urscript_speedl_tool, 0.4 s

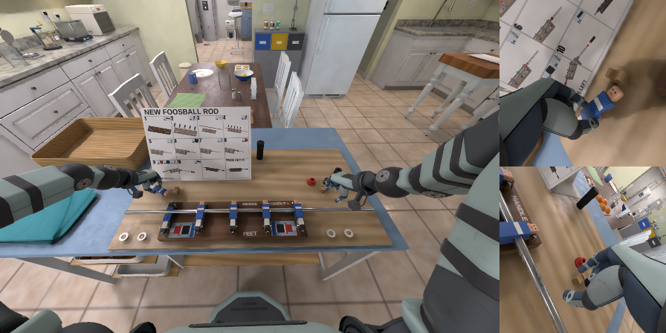R 280 479 314, 0 100 -1, -37 1 93, 22, tips 12 15 104, 12 63 105, 5 36 62, -8 34 55. L -369 545 384, 0 100 -1, -30 -1 -95, 8, tips 12 -25 104, 14 -55 105, 5 -37 55, -9 -35 49. Base. Camera 1412, 0 74 68, 100 0 0

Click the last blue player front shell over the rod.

speedl(in_tool([0.000, -0.001, 0.000, 0.00, 0.00, 0.00]), a=5) # right
rq_move(186) # right
set_thumb([0.000, 0.000, 0.000]) # right
set_index([0.000, 0.000, 0.000]) # right
set_middle([0.000, 0.000, 0.000]) # right
set_ring([0.000, 0.000, 0.000]) # right
speedl(in_tool([0.082, 0.066, -0.077, 0.00, -0.01, -1.32]), a=5) # left
rq_move(255) # left
set_thumb([0.000, 0.000, 0.000]) # left
set_index([0.001, 0.002, 0.000]) # left
set_middle([0.000, 0.000, -0.004]) # left
set_ring([0.000, -0.001, -0.002]) # left
set_base([0.000, 0.000, 0.000])
